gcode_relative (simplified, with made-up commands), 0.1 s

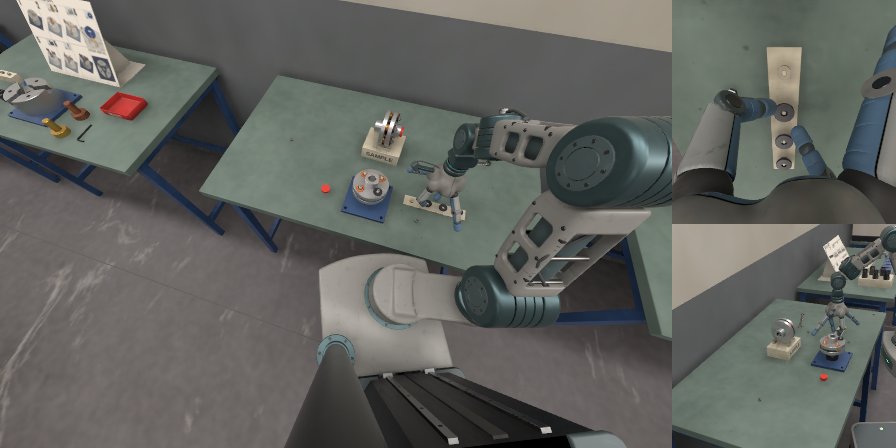R 356 -190 42, 0 0 -100, 38 -93 0, 32, tips 0 -25 157, 124 0 138, 0 25 158, -124 0 138. Base. Camera 0 158 684, 42 -4 -91, -9 -100 0

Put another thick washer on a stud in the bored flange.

G91 G1 X-0.5 Y-0.5 Z-4.1 A0.0 B0.0 C0.0 S28.0
M100 (middle) 0.0 0.0 -1.0
